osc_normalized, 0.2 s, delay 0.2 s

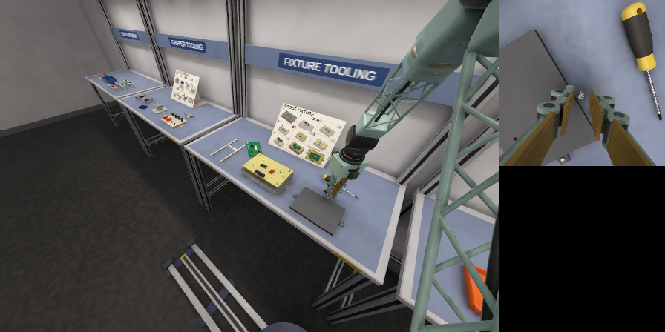R 711 97 907, 0 0 -100, 61 -79 0, 27. Camera 55 246 1590, 66 32 -68, 43 -90 0

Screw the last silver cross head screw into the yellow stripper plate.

[0.001, 0.000, 0.005, 0.000, 0.006, 0.000, 1.00]
